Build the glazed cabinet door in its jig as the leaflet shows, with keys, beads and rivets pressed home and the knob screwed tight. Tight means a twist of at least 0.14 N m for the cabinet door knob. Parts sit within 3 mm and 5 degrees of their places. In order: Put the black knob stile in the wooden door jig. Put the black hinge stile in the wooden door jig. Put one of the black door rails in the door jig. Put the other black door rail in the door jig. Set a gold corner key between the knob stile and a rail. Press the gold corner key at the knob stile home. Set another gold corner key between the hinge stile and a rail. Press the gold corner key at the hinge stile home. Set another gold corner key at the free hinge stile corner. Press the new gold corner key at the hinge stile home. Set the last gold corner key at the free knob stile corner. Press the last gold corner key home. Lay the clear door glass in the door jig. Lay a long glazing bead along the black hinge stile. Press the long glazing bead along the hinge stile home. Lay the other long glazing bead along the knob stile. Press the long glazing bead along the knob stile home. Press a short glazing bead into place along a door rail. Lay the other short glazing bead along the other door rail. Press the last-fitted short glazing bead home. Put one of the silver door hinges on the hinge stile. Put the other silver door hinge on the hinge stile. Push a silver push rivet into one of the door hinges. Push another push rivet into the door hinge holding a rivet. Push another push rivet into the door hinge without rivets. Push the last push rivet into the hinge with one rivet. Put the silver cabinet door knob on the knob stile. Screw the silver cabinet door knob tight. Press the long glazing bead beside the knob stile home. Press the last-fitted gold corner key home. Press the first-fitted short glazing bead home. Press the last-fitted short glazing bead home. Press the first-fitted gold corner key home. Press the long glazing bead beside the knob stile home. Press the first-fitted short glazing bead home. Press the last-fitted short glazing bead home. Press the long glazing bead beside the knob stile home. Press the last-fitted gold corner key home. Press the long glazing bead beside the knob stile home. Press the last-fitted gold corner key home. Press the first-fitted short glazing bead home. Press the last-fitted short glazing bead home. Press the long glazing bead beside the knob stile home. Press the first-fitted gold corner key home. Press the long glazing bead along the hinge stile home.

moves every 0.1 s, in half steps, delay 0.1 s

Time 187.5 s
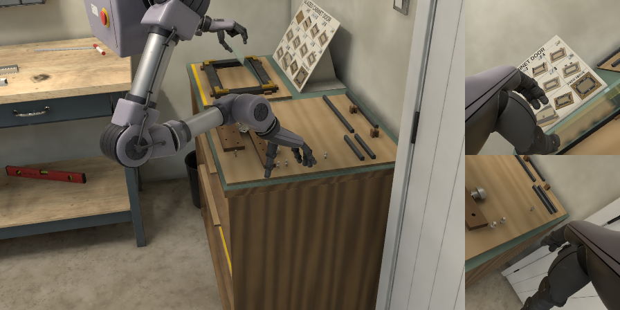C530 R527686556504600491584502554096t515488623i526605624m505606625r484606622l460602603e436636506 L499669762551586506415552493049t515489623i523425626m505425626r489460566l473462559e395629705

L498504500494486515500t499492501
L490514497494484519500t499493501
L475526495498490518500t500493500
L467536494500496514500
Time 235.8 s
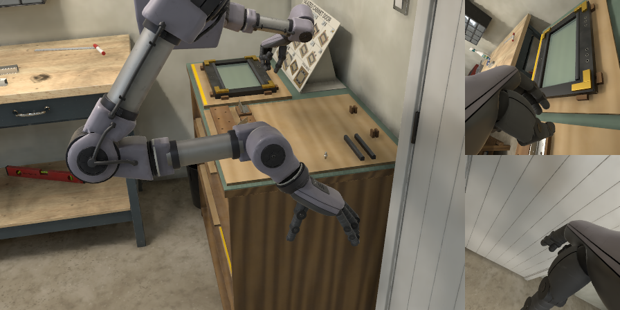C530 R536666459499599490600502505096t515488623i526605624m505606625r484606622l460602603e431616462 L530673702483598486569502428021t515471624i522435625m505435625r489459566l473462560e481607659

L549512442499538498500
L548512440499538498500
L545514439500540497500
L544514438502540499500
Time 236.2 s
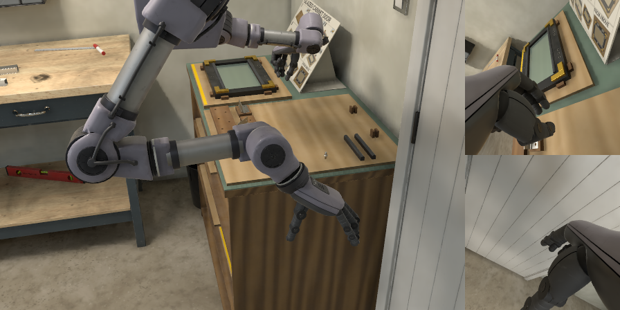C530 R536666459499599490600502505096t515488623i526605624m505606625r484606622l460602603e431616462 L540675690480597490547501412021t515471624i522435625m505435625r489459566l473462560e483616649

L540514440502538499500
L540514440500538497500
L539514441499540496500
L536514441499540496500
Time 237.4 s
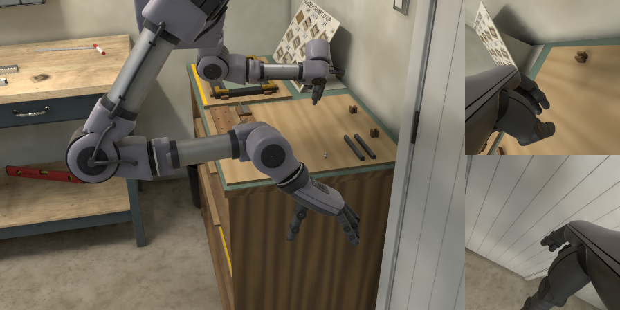C530 R536666459499600490600502505096t515488623i526605624m505606625r484606622l460602603e431616462 L563683655486599506465500406021t515471624i522435625m505435625r489459566l473462560e480633617

L528512444496538495500
L530512443496540495500
L528512444496538495500
L528514444496538495500
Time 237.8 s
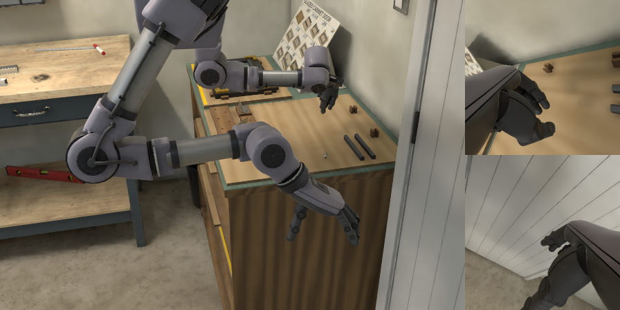C530 R536666459499600490600502505096t515488623i526605624m505606625r484606622l460602603e431616462 L569686643490599507441500420021t515471624i522435625m505435625r489459566l473462560e478635608

L530514446495538494500
L530514446494538495500
L528512447495538496500
L528512444495538496500
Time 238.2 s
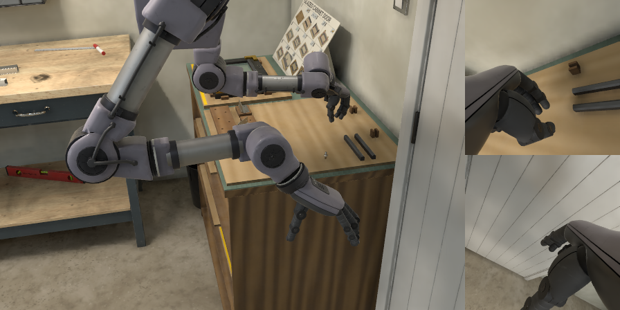C530 R536666459499600490600502505096t515488623i526605624m505606625r484606622l460602603e431616462 L576689632495600506421500438021t515471624i522435625m505435625r489459566l473462560e478635602

L530512443493540498500
L528512444493540498500
L530514446493540498500
L526518448492536496500
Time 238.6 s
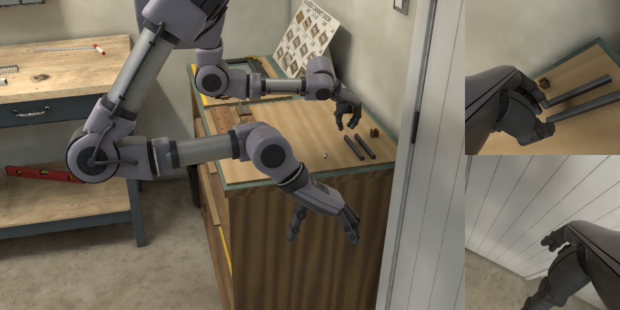C530 R536666459499600490600502505096t515488623i526605624m505606625r484606622l460602603e431616462 L582691620498600503407499463021t515471624i522435625m505435625r489459566l473462560e480636598

L524522452495534496500
L516526468496522498500
L506528485497510500500
L502520496
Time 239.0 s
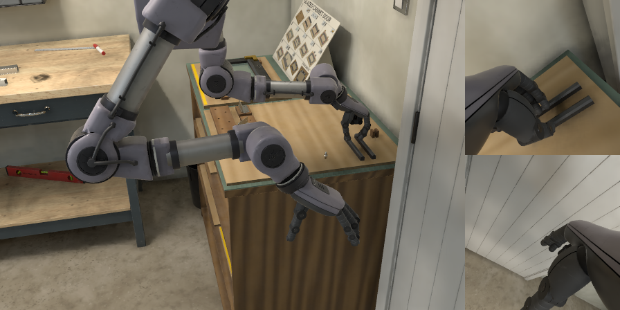C530 R536666459499600490600502505096t515488623i526605624m505606625r484606622l460602603e431616462 L586696612500600500402500482021t515471624i522435625m505435625r489459566l473462560e483636595

hold
hold
hold
L500514500
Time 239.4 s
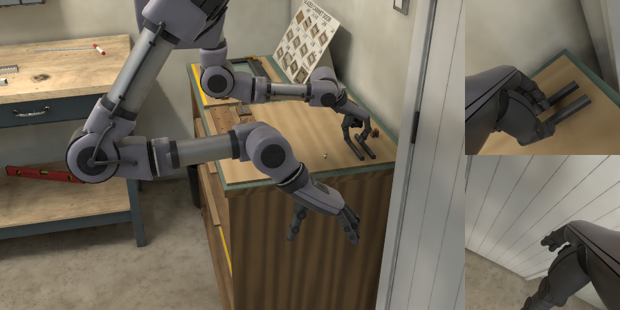C530 R536666459499600490600502505096t515488623i526605624m505606625r484606622l460602603e431616462 L586698611500600500402500482021t515471624i522435625m505435625r489459566l473462560e484636595

L502526499t500498500i500501500m500502500
L502526499t500495500i500504500m500505500
L500520500t500495500m500505500
L498512501t500495500i500505500m500506500
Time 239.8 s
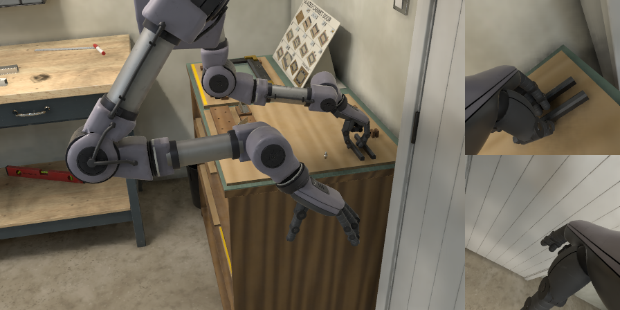C530 R536666459499600490600502505096t515488623i526605624m505606625r484606622l460602603e431616462 L586702611500600500402500482015t515468624i522437625m505439625r489459566l473462560e485636595

Lt500496500i500505500m500505500
Lt499500500i500505500m500499500
Lt500501500i500505500m500499500
Lt500493498i500502499m500503499l500500499
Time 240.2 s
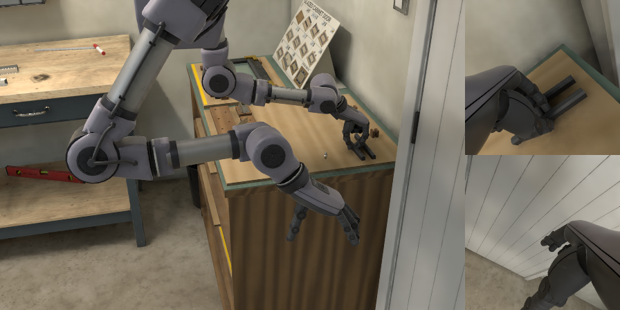C530 R536666459499600490600502505096t515488623i526605624m505606625r484606622l460602603e431616462 L586703611500600500402500482010t515467625i521442626m505442625r489459566l473462560e485636595

Lt502484495i500504498m500507498r500500497l500500497
Lt503477492i499508497m500510496
Lt503477491i499510496m500510495r500500497l500500497
L500496500r500500497l500500498
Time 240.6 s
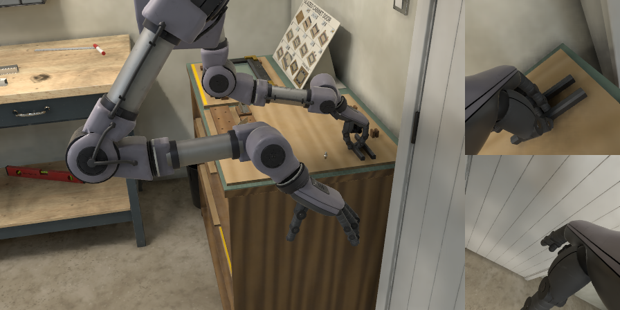C530 R536666459499600490600502505096t515488623i526605624m505606625r484606622l460602603e431616462 L586703611500600500402500482007t515465624i521443625m505443625r489459564l473462557e485636595

L500474500m500511495l500500498
L498450504t502479492r500500497l500500498
L483442527499490498500r500500497l500500498
L463450555500478500500
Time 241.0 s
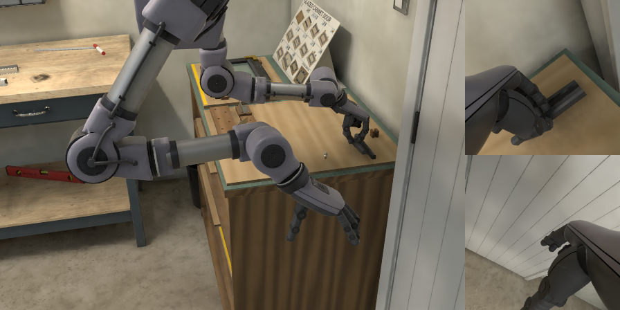C530 R536666459499600490600502505096t515488623i526605624m505606625r484606622l460602603e431616462 L586696612500600500402500482007t515464624i521442625m505443625r489459560l473462554e483636595

L445462580500466500500r500499497l500499498
L439476590500462500500
L434482599500458500500
L434484599501460502500t503479492r500499499l500499499
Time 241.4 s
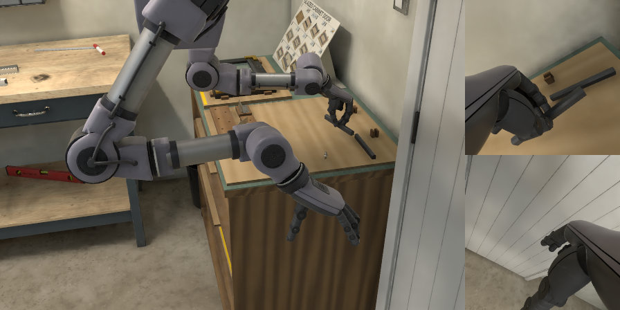C530 R536666459499600490600502505096t515488623i526605624m505606625r484606622l460602603e431616462 L575689628500600500409500459007t515464624i521442625m505443625r488458557l473461552e473635605

L434484596501460502500
L434486596501458502500
L434488596500458500500
L435490598500460500500
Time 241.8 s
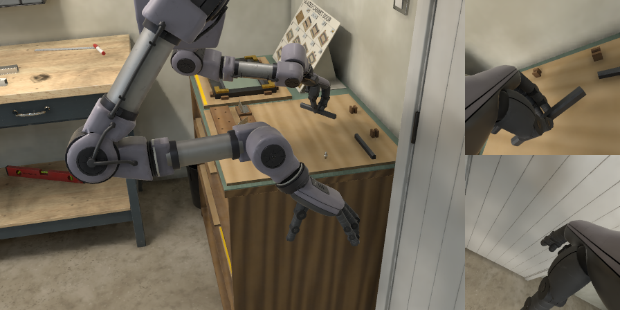C530 R536666459499600490600502505096t515488623i526605624m505606625r484606622l460602603e431616462 L561686648500600500425500434007t515464624i521442625m505443625r488458556l472460551e462629622

L435492598500460500500
L435492598501458502500
L433494597501458502500
L434496596501460502500
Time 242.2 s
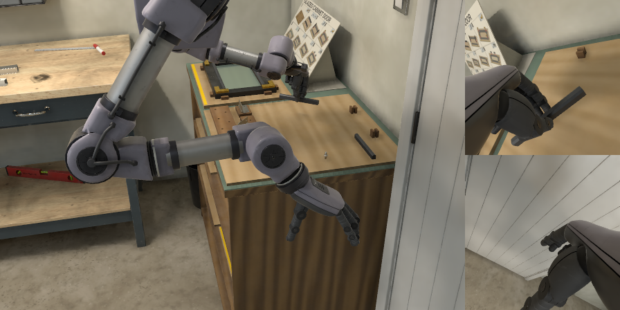C530 R536666459499600491600502505096t515488623i526605624m505606625r484606622l460602603e431616462 L547685668500600500447500415007t515464624i521442625m505443625r488458556l472460551e455618640

L433498597500458500500
L435500598500458500500
L436502595501460502500
L434502599501458502500
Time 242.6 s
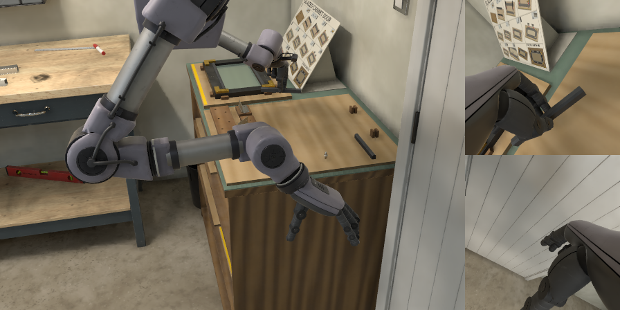C530 R536666459499600490600502505096t515488623i526605624m505606625r484606622l460602603e431616462 L534684688500600499473499404007t515464624i521442625m505443625r488458556l472460551e452603655

L433504597501458502500
L434506599500458500500
L433508597500460500500
L434506596501460502500
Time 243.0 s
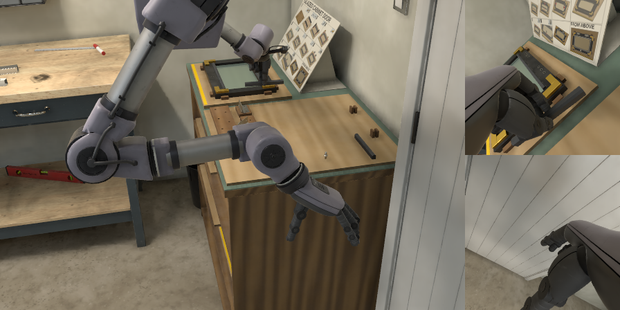C530 R536666459499600490600502505096t515488623i526605624m505606625r484606622l460602603e431616462 L520686708500600499503499400007t515464624i521442625m505443625r488458556l472460551e454591665

L436508595501460502500
L436510595501460502500
L443518584501464502500
L454524566501472502500
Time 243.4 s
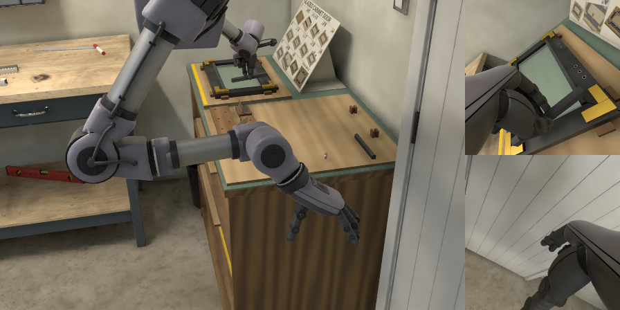C530 R536666459499600490600502505096t515488623i526605624m505606625r484606622l460602603e431616462 L507687728500600499530499405007t515464624i521442625m505443625r488458556l472460551e458589668

L475532536500484500500
L488532514501492502500
L498522501
hold
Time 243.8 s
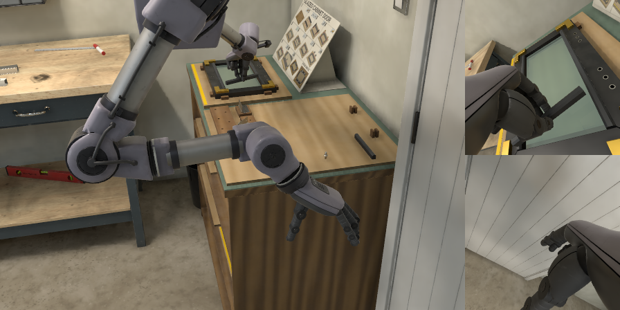C530 R536666459499600490600502505096t515488623i526605624m505606625r484606622l460602603e431616462 L502693735500600499541499409007t515464624i521442625m505443625r488458556l472460551e463598663

hold
hold
hold
hold
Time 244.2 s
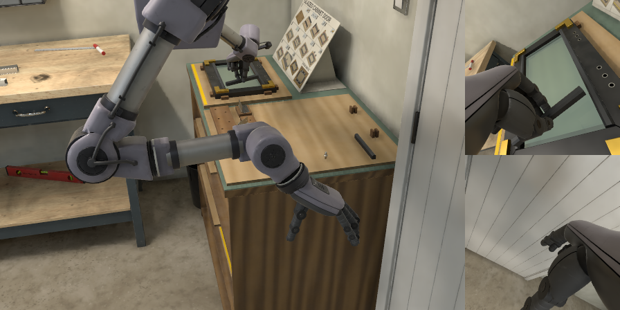C530 R536666459499600490600502505096t515488623i526605624m505606625r484606622l460602603e431616462 L502694735499600500541500409007t515464624i521442625m505443625r488458556l472460551e463600662

hold
L502500499
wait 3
L501502502500506497500
L501506502500512497500
L500512503502510499500
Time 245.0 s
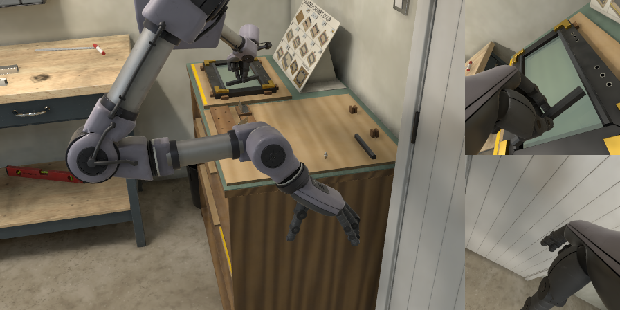C530 R536666459499600490600502505096t515488623i526605624m505606625r484606622l460602603e431616462 L502694735500600500538500408007t515464624i521442625m505443625r488458556l472460551e463600662

L500516500
L500518500
L500516500500504500500
L500512500500516500500
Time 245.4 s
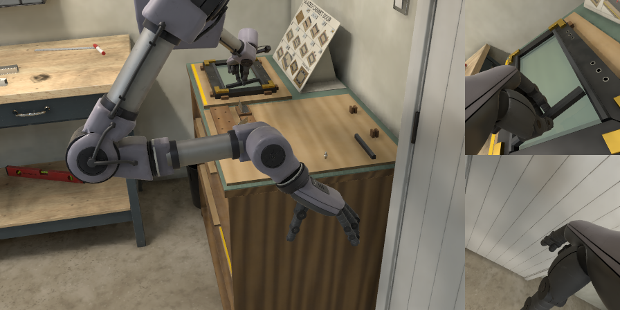C530 R536666459499600490600502505096t515488623i526605624m505606625r484606622l460602603e431616462 L502697735500600500535500406007t515464624i521442625m505443625r488458556l472460551e464603660

L502508499500528500500
L499508496500534500500
L501504492500534500500t501480492i499512495m500510495r500499500l500499499
L502502493499522498500
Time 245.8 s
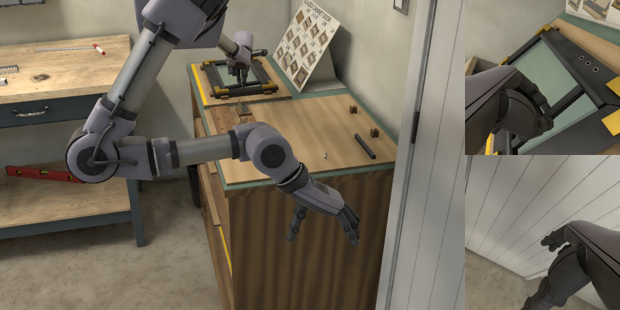C530 R536666459499600490600502505096t515488623i526605624m505606625r484606622l460602603e431616462 L502699734500600500517500401007t516464624i521442625m505444625r488458556l472460551e462603659

hold
hold
hold
Lt501484495i499508497m500507497
L500500500t500495499i500503499m500502499
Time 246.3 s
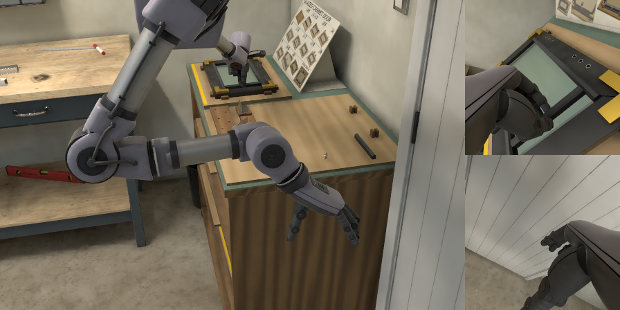C530 R536666459499600490600502505096t515488623i526605624m505606625r484606622l460602603e431616462 L502699734501600500510500400007t515465624i521442625m505444625r488457556l472459551e460602660

Lt500501500i500499500m500499500
hold
Li500499500m500499500
Lt500500499i500499500m500499500
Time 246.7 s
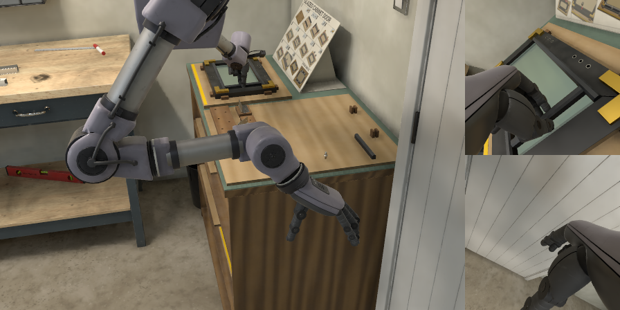C530 R536666459499600490600502505096t515488623i526605624m505606625r484606622l460602603e431616462 L502699734501600500510500400010t515467625i522441625m505442625r488457556l472459551e460602660

Lt500502500i500497500m500497500
Lt500505500i500495500m500494500r500501503l500501502
Lr500502506l501502505
Lt500502500i500498500r500503507l501503506
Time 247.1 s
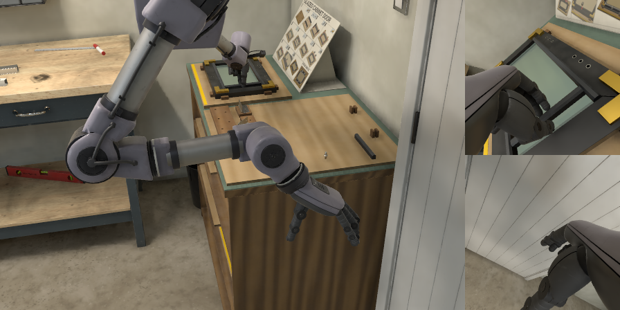C530 R536666459499600490600502505096t515488623i526605624m505606625r484606622l460602603e431616462 L502699734501600500510500400018t515470624i522437625m505438625r488457558l472460552e460602660

Lr500502506l500502505
Lr500501504l500500504
L500498500
L499490498501492502500
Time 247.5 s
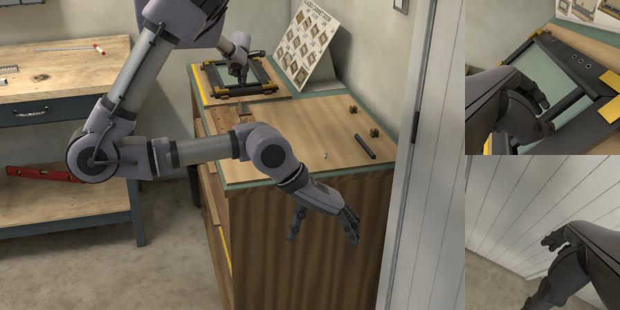C530 R536666459499600490600502505096t515488623i526605624m505606625r484606622l460602603e431616462 L502699734501600500510500400020t515471624i522436625m505436625r489460565l473462558e460602660

L500484493501484502500l500500501
L504488482500488500500
L506496471
L503500468
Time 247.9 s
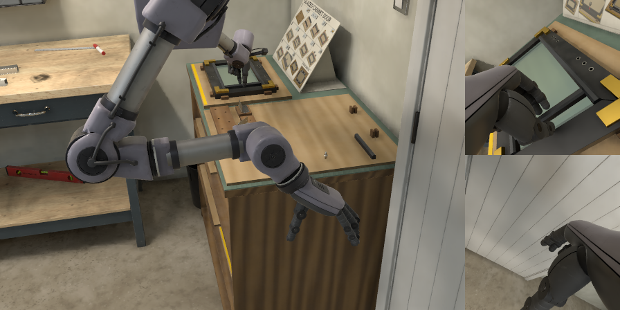C530 R536666459499600490600502505096t515488623i526605624m505606625r484606622l460602603e431616462 L503697731501600500517500401020t515471624i522436625m505436625r489460566l473462560e459600661

L504500472
L503500483
L501500492
L500494497
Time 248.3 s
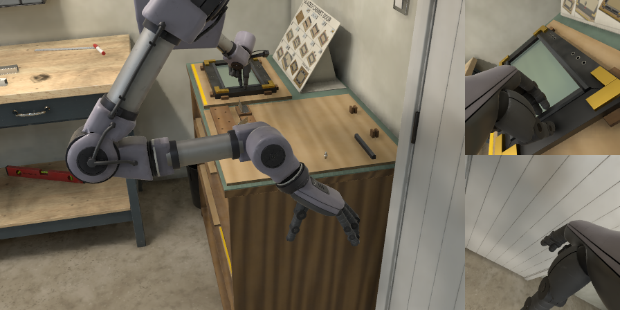C530 R536666459499600490600502505096t515488623i526605624m505606625r484606622l460602603e431616462 L503697726500600500517500401020t515471624i522436625m505436625r489460566l473462560e456599661

L502488499
L502488493
L503494488
L502502489
